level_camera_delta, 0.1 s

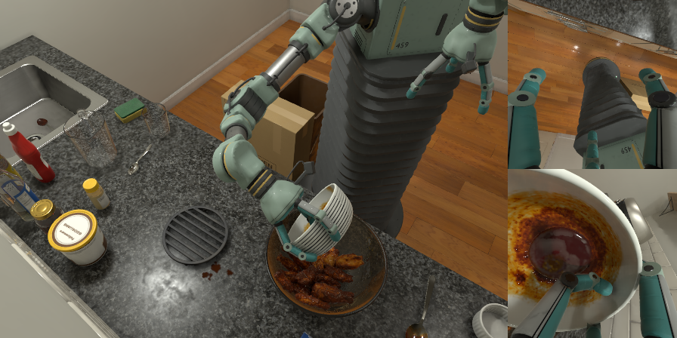R 122 655 351, 74 39 -54, -36 -45 -82, 51, tips 0 20 118, 32 21 148, -34 24 148. L 410 514 635, 0 100 0, -99 0 -13, 142, tips 0 82 147, 71 -41 147, -71 -41 147. Camera 885, -2 77 63, 100 3 0

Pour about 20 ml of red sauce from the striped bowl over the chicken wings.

R526495456486505480485t500506494i490489496m508489498 L500500500500500500500
